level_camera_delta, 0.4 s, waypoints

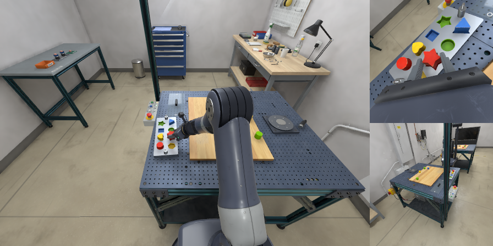R -73 627 577, -63 67 38, 53 1 85, 46. Base. Head 0 43. Camera 691, 0 68 73, 100 0 0

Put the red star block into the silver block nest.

R500510500500500500490 B500500500
